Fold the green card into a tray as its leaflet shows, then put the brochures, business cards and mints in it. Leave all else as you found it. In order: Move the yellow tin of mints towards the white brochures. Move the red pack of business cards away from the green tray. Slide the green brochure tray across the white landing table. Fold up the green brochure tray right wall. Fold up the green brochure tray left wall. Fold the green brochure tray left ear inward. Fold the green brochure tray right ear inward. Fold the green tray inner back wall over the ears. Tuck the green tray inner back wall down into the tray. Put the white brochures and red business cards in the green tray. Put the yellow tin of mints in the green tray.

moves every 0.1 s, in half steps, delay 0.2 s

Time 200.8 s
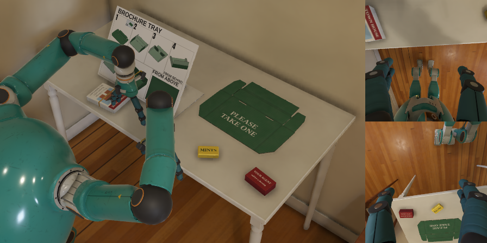C545 R487783497500600500431500573126t500425646i512574647m488574647e484734423 L455800570500600500569500428126t500575645i512426647m488426647e402763617

hold
R500494500e492488498 L500494500
R500480500e478464498 L500480500e501490496
R498462499e466442497 L498462499e502480494
R498450499501500498500e461432498 L498450499501500498500e502470492
R498452499e465434499 L501450498e500464492
R500460500e473440501 L500460500e498464493
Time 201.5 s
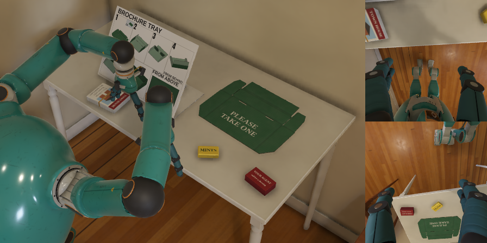C545 R486776497501600500431500573126t500425646i512574647m488574647e478723423 L455792570501600500569500428126t500575645i512426647m488426647e402759616

R502464501e475442501 L500464500e498464493
R500464500e474440503 L500464500e498466493
R500464500e472436505 L500466500e496466493
R502476501e473434509 L502478501e495470495
R501494502499500502500e478456511 L502494501499500502500e497488497
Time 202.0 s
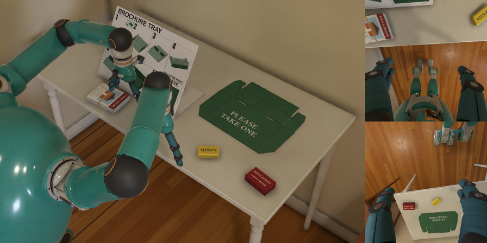C545 R486765497501600500431500573126t500425646i512574647m488574647e470706424 L455782570501600500569500428126t500575645i512426647m488426647e401749615

L499504502
L499504502
hold
hold
R500498500 E503500
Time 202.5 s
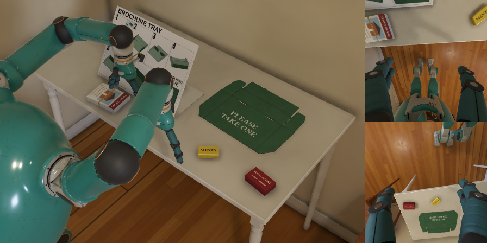C545 R487765497500600500431500573126t500425646i512574647m488574647e468701425 L455781570500600500569500428126t500575645i512426647m488426647e401748614

E522497
E551492
E581488
E595486
E587487
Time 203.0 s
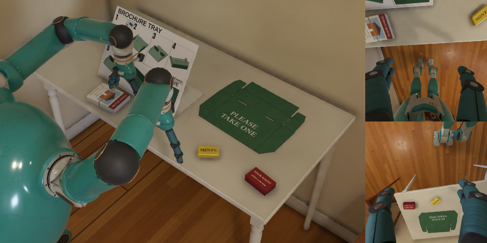C545 R487764497500600500431500573126t500425646i512574647m488574647e468701425 L455781570500600500569500428126t500575645i512426647m488426647e401748614

E558491
hold
hold
hold
hold
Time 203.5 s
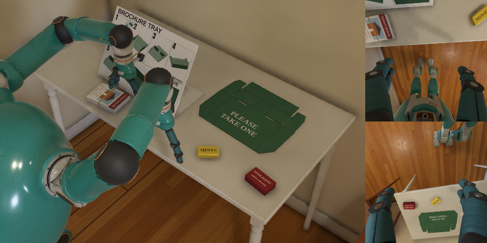C545 R487764497500600500431500573126t500425646i512574647m488574647e468701425 L455781570500600500569500428126t500575645i512426647m488426647e401748614

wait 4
R496502504503498503500
R492506509506496508500e507504496
R486510515510492515500e510508495
R482512519515490519500e514512494
R477510525518488522500e518516492
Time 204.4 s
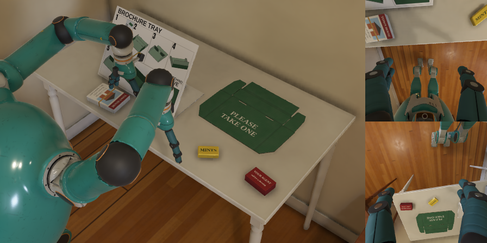C545 R485766499494600504429493570126t500425646i512574647m488574647e469702425 L455781570500600500569500428126t500575645i512426647m488426647e401747614

R473508529523488525500e522520491
R470508535528488529500e527526489
R469504542534486531500e529530489
R469498548538488533500e532532489
R471492552541490535500e535536489
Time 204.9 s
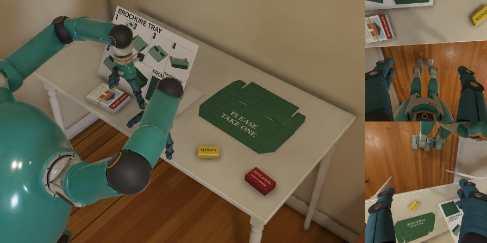C545 R477768508468592524427460556126t500425646i512574647m488574647e475707422 L455781570500600500569500428126t500575645i512426647m488426647e401748614

R475484553545494537500e536542490
R482478557551498537500e536548488
R492470558554502537500e538552489
R506468561554510536500e539558490
R522468562554518536500e539562490
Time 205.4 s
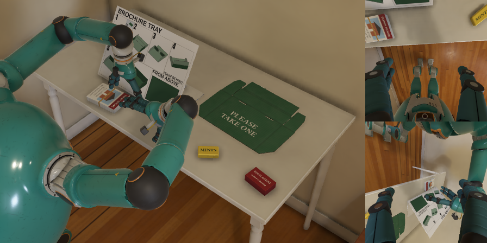C545 R470762524440558556446420526126t500425646i512574647m488574647e485719420 L455781570500600500569500428126t500575645i512426647m488426647e401748614

R537474557551524534500e538566492
R553484555545532531500e535570495
R568498553538540533500
R578518548528544532500
R582544544518546528500e528580502
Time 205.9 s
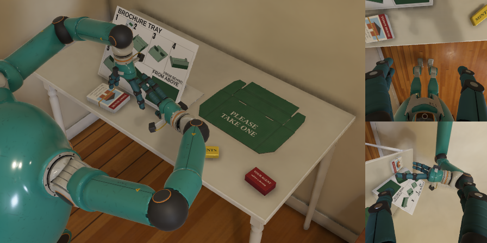C545 R482755540449508585477403495126t500425646i512574647m488574647e495737418 L455781570500600500569500428126t500575645i512426647m488426647e401748614

R582572541506548525500e526584508
R573592536494546519500e520578514
R562604531483538503500e517562514
R549600524474530484500e513544518
R543588518468522467500e512526519
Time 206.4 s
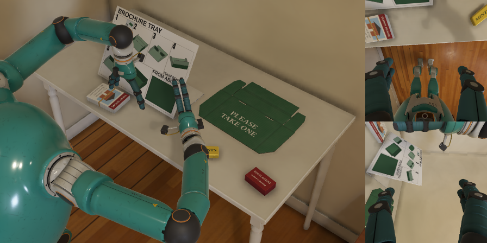C545 R503775551486500599493400499126t500425646i512574647m488574647e502758421 L455781570500600500569500428126t500575645i512426647m488426647e401748614

R539578512465514456500
R540566504462506447500e510500518 Le500502500
R540556499460500443500e509490517
R535552492459492445500e509484517
R532550486457488446500e509488520
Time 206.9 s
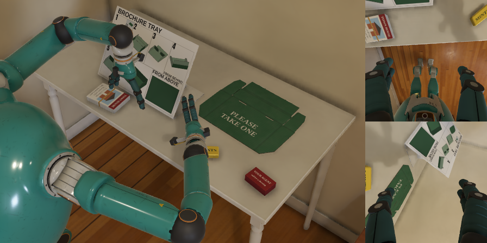C545 R514796554504533594455416531126t500425646i512574647m488574647e505761426 L455781570500600500569500428126t500575645i512426647m488426647e401747614

R528546479455484449500e507488512
R523538475455478452500e508486518
R520540470456474456500e506486514
R517534467455470460500e508484518
R512530464455466463500e506486514
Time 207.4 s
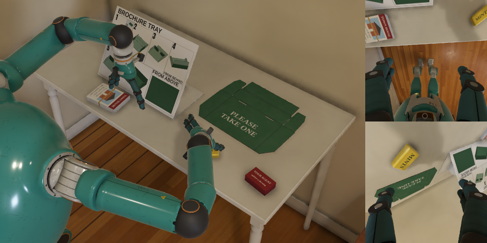C545 R521809547512564576418463544126t500425646i512574647m488574647e507757430 L455781570500600500569500428126t500575645i512426647m488426647e401748614

R506526462457464470500e506488514
R506520459458462474500e506484514
R503516459460460479500e506488511
R500510459463460481500e505488513
R499508458464460486500e503486511 Le500498500
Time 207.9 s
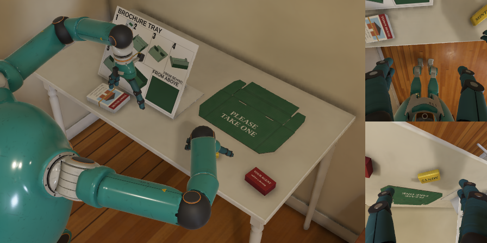C545 R524816536511586550402502519126t500425646i512574647m488574647e508753434 L455781570500600500569500428126t500575645i512426647m488426647e401748614

R499504458466460487500e502484510
R494502459467462491500e502488507
R495496462472464495500e502488510
R493498463474466498500e500486508
R495494468476468499500
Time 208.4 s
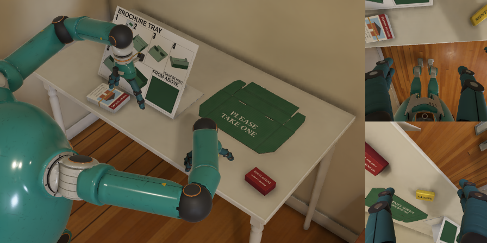C545 R522818524507597525403512480126t500425646i512574647m488574647e508750436 L455781570500600500569500428126t500575645i512426647m488426647e400747614

R493492469479470499500
R493490472480472501500
R495492473484476502500e500490508
R495492479486480503500e500488506
R497494483489482503500
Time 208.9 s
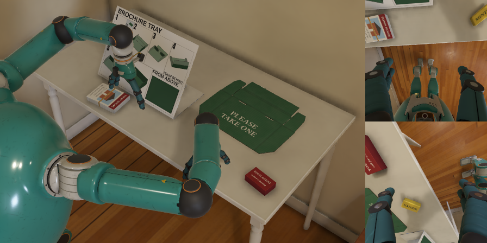C545 R521816515502600508412506453126t500425646i512574647m488574647e508747437 L455781570500600500569500428126t500575645i512426647m488426647e401747614

R497496486490486502500
R497496489493490502500
R498496493496494502500
hold
hold
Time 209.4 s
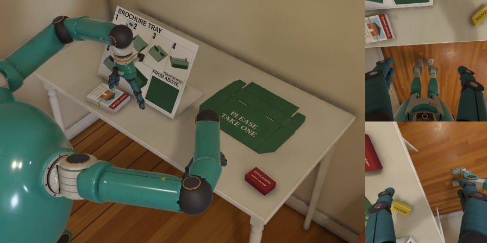C545 R520814511500600500418500442126t500425646i512574647m488574647e508746438 L455781570500600500569500428126t500575645i512426647m488426647e400747614

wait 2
L500502497497500500500
L497504492496502502500
L494506486492504503500e499502501
L489508479487504505500e492498506
L486512474483504503500e486492509
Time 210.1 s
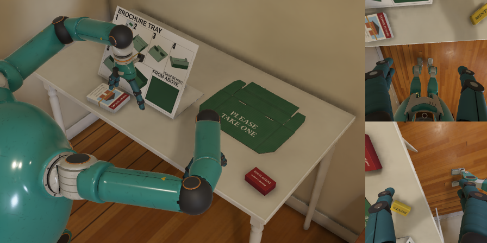C545 R520814511500600500418500442126t500425646i512574647m488574647e509746438 L455782568499600498568499427126t500575645i512426647m488426647e400748614

L483512468479504505500e486494509
L482512461475504506500e486496509
L479510455471502508500e486498509
L474508451466500510500e481494512
L473504447462498511500e481496512
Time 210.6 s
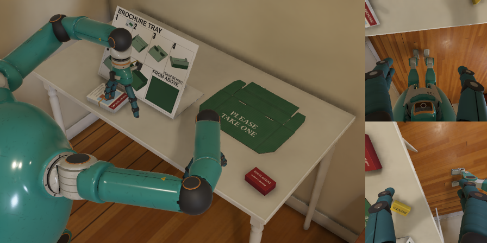C545 R520814511500600500418500442126t500425646i512574647m488574647e509746438 L451785559494598479566488426126t500575645i512426647m488426647e397746617

L473498444459494511500e478492512
L475492441455490513500e474490514
L480484440454484514500e472494515
L487476441450478516500e472498515
L498468446447472516500e469496515
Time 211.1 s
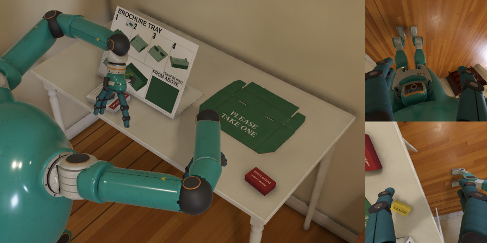C545 R520814511500600500418500442126t500425646i512574647m488574647e509746438 L444784543487582445572469438126t500575645i512426647m488426647e391744620

L514460453447464516500e472494512
L533454462447458516500e471496514
L552450474448452514500e475502512
L569450488451446514500e480502509
L582454506455440516500e480504509
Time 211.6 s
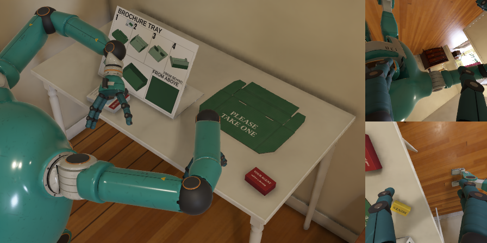C545 R520814511500600500418500442126t500425646i512574647m488574647e509747438 L448773529502545411590461482126t500575645i512426647m488426647e384743623

L594462522459438514500e489508506
L602472538464436515500e493506504
L603488550471434519500e497506503
L598500562478434521500e501510501
L589516569481434523500e508514500
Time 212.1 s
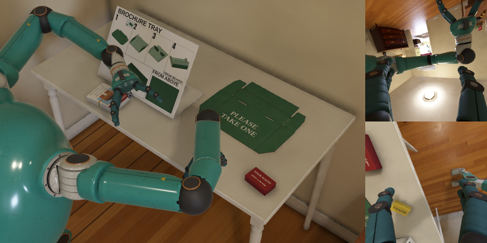C545 R520814511500600500418500442126t500425646i512574647m488574647e509746438 L473762535550514414586479546126t500575645i512426647m488426647e381744624

L577534575485436527500
L565550577491440533500e510512498
L548560578494444536500e510512498
L528572576498448540500e510514498
L509584572503452544500e510512498
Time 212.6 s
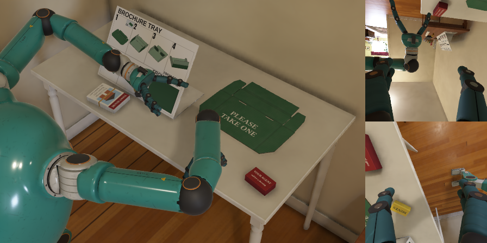C545 R520814511500600500418500442126t500425646i512574647m488574647e508746438 L495770555585523453547506588126t500575645i512426647m488426647e384746624

L492582564507460545500e513508495
L476584555510466548500e513510495
L465580546513474551500e513508495
L453572538514482552500e514506494
L443568529514488552500e513506495
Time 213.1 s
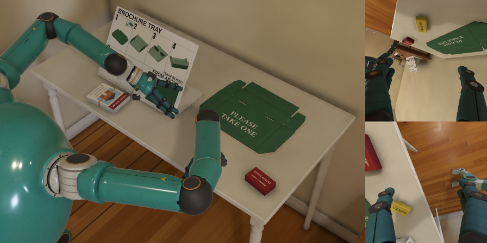C545 R520814511500600500418500442126t500425646i512574647m488574647e509746438 L494793574579560488507512599126t500575645i512426647m488426647e387750623

L437554520514494549500e514506494
L435546513511500546500e510502495
L435536508510504545500e511502494
L436528503508508544500e510504495
L439520498506512541500e510504495
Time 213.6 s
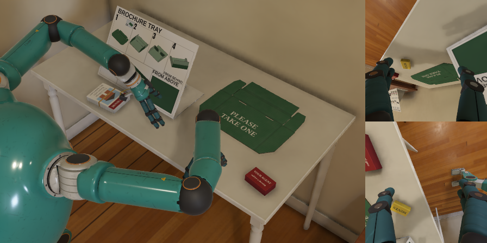C545 R520814511500600500418500442126t500425646i512574647m488574647e509746438 L476810580545589501497500600126t500575645i512426647m488426647e389751622

L443512496503512535500e510504495
L452506496501512531500e510506495
L457504496501512528500
L465500497499512524500
L470500497499510518500
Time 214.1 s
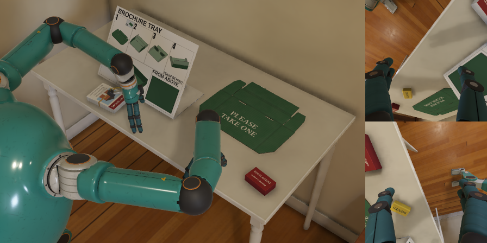C545 R520814511500600500418500442126t500425646i512574647m488574647e509746438 L460814580513599501509498600126t500575645i512426647m488426647e391752621

L480500498499506513500
L489500498500504508500
hold
hold
hold
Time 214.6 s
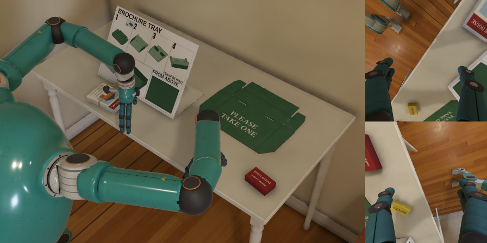C545 R520814511500600500418500442126t500425646i512574647m488574647e509746438 L454814579500600500516500599126t500575645i512426647m488426647e392752620

B500499500
B502496501
L500500500 B503492502
B505488502
B506484503
B507480504
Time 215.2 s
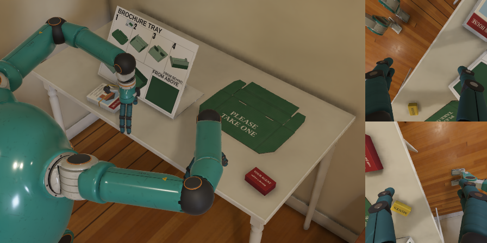C545 R522814511500600500418500442126t500425646i512574647m488574647e512746437 L456814578500600500516500599126t500575645i512426647m488426647e395752619

B509477505
B510474505
B511472506
B512469506
B513467507
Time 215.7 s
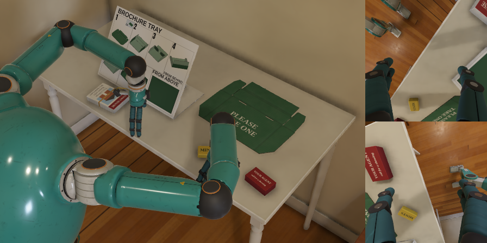C545 R533814508500600500419500441126t500425646i512574647m488574647e525746434 L466814574500600500514500599126t500575645i512426647m488426647e405752613

B514465507
B514464507
R500500500 B514463507
B515462508
B515461508
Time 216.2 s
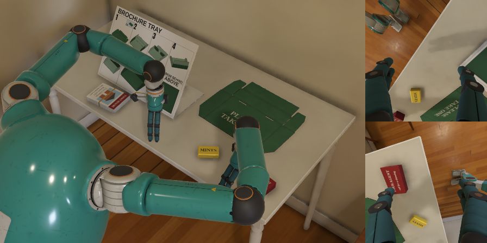C545 R551814504500600500421500439126t500425646i512574647m488574647e545746429 L482814568500600500511500599126t500575645i512426647m488426647e420752606

B515461508
B515462508
B514464508
B513465507
B513466507
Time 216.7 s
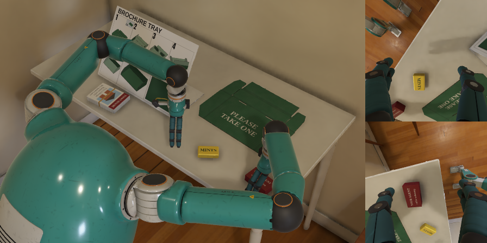C545 R571814499500600500423500436126t500425646i512574647m488574647e567746425 L500814561500600500508500600126t500575645i512426647m488426647e437752597

B513468506
B512471506
B510473505
B509476505
B508479504
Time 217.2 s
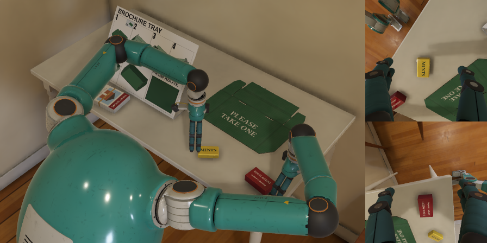C545 R588814496500600500424500434126t500425646i512574647m488574647e585746422 L516814557500600500506500600126t500575645i512426647m488426647e451752591

B507483504
B505487503
B503491502
B502494501
hold
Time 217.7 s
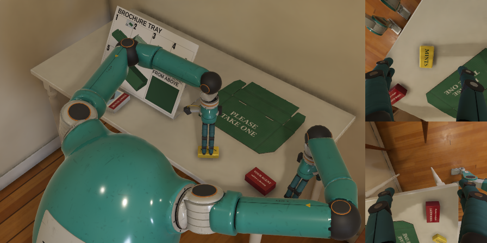C545 R597814495500600500425500433126t500425646i512574647m488574647e594746420 L524814554500600500504500600126t500575645i512426647m488426647e458752588

hold
hold
hold
hold
R494500505t500501500i500499500m500499500
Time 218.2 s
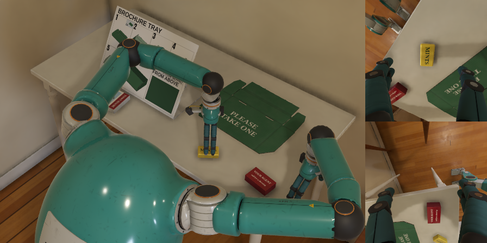C545 R598814495500600500425500433126t500425646i512574647m488574647e595746420 L524814554500600500504500600126t500575645i512426647m488426647e458752588

R460502534t500509500i500491500m500491500
R425502563t500512500i500488500m500488500
R411500580t500511500i500489500m500489500
R410498586t500508499i500490499m500490499e509516600
R407498582t500506500i500489500m500489500e501512604
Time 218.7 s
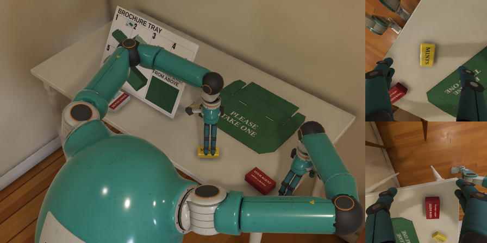C545 R587814503500600500425500433111t500435646i512563647m488563647e597750432 L525814554500600500504500600126t500575645i512426647m488426647e458752588

R409500569t500506500i500489500m500489500e495512596
R441502539t500506500i500488500m500488500
R479500512t500507500i500490500m500490500
Rt500508500i500496500m500496500
Rt500509500i500497500m500497500
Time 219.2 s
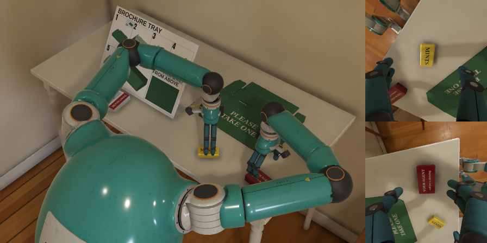C545 R567814520500600500425500433085t500445646i512547647m488547647e597752452 L525814554500600500504500600126t500575645i512426647m488426647e458752588

Rt500499500i500499500m500499500
Rt500505500i500492499m500492499
Rt500502500i500499500m500499500
Rt500505500
R501510502 L498512501t500493500i500507500m500507500
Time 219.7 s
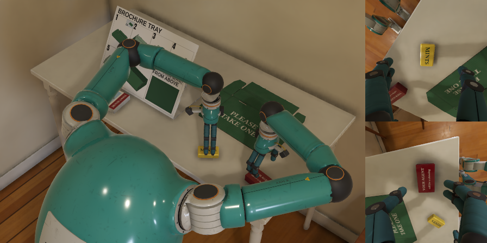C545 R567814520500600500425500433071t500452646i512540646m488540646e597752451 L525814554500600500504500600126t500575645i512426647m488426647e458752588

R498536504500502500500 L497540503500498500500t500488500i500512500m500512500
R497562505 L497570505t500489500i500511500m500511500
R498580504500502500500 L498588504t500491500i500511500m500511500
R500580500 L501582502t500493500i500511500m500511500
R499558498 L500558500t500494500i500511500m500511500e503526497
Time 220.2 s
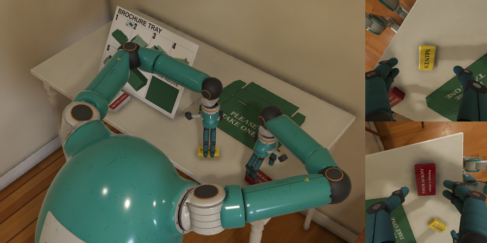C545 R567824521500600500425500434069t500456646i512542647m488542647e597758453 L524825555500600500503500600108t500563646i512438647m488438647e458760588

R502530499 L500528500t500494500i500511500m500511500
R500512500 L500510500t500494500i500511500m500511500
Lt500493500i500511500m500511500
L500500500t500492500i500504500m500509500
Lt500491500i500505500m500505500
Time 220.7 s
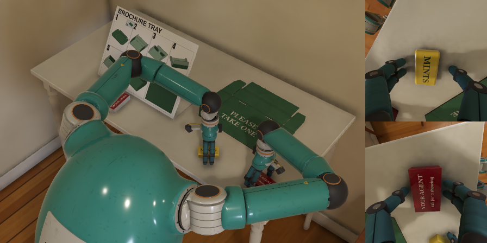C545 R567835521500600500424500435069t500456646i512542647m488542647e597762453 L524835554500600500504500600082t500554646i512454647m488454647e459764588

Lt500491500i500504500m500504500
Lt500496500i500500499m500501500
Lt500497499i500506499m500507499
Lt500485498i500515498m500515498
Lt500474494i500523496m500522496
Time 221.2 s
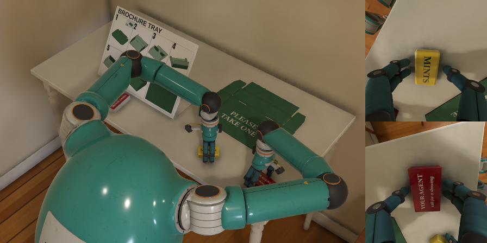C545 R567834521500600500424500434069t500456646i512542647m488542647e597762453 L524835554500600500504500600066t500543646i512460646m488461647e459764588

Rt500506500i500493500m500493500 Lt500499500i500501501m500501501
Rt500511500i500488500m500488500 Lt500501501i500498501m500498501
Rt500511500i500488500m500488500 Lt500490499i500506500m500507499
Rt500512500i500488500m500488500 Lt500477494i500516496m500517496
Rt500503499i500498499m500498499 Lt500471490i500522494m500522494
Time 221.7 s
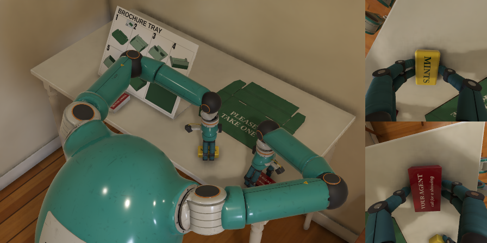C545 R567834521500600500424500434055t500463646i512535647m488535647e597762453 L524836555500600500503500600045t500533645i512470646m488471646e459764588

Rt500514496i500490497m500490497 Lt500473490
Rt500525492i500482495m500482495 Lt500472489i500523493m500523493
Rt500530490i500478494m500478494 Li500522493
Rm500478494 L500500500
Rt500530489i500476493m500476493
hold
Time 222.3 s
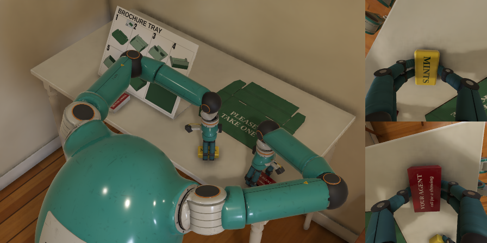C545 R567835521500600500424500435048t500467645i512532646m488532646e597762453 L524836554500600500504500600039t500529645i512473646m488473646e459764588

Rt500529490
hold
R500492500 L500492500
R500472500 L500472500
R500448500 L498448501
R500428500e500460494 L497428500
R513426510500512500500e499458498 L485426510
R541448533500540500500 L452442536
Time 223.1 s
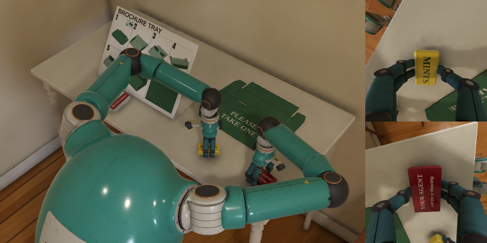C545 R567827521500600500424500434048t500467645i512532646m488532646e597757453 L524828555500600500504500600039t500529645i512473646m488473646e458758588

R565470552497564500500 L420464560
R572478560497574500500 L406472569
R572480560500576500500 L406476572e385474516
R575488557502576499500 L411486578e390478506
R577494558502574499500 L415496585e397486498
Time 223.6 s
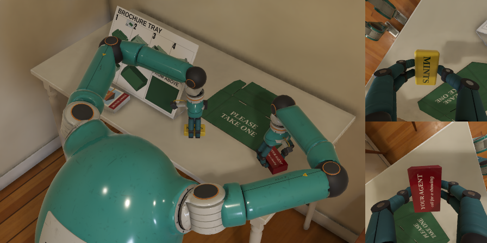C545 R581815532499600499403499477048t500467645i512532646m488532646e595754460 L507815567500600500504500600039t500529645i512473646m488473646e434751594

R579496559500574497500 L415500585e396488491
R577500558500574497500 L408500577
R573500556500570497500 L406496569
R564502548502562499500 L403498561
R537500529502536499500 L397500555
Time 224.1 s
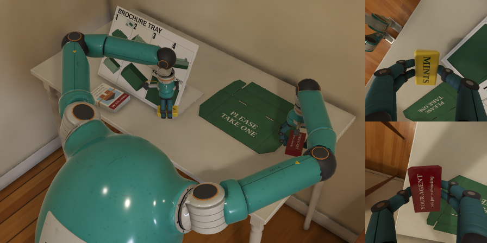C545 R601814548499600499411500545048t500467645i512532646m488532646e589756476 L482814589500600500503500600039t500529645i512473646m488473646e405747591

R513500510500512497500 L401500547
L438500526
hold
hold
hold
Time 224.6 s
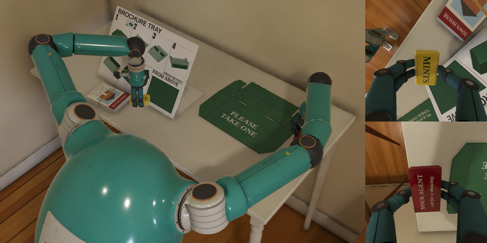C545 R608814553500600500424500565048t500467645i512532646m488532646e585757482 L461814600500600500504500600039t500529645i512473646m488473646e389744583

R500528500 L502530499
R500558500e500524500 L502564499
R500582500e498534501 L503586497
R502582499 L502586499
R499564498 L500566500e509516508
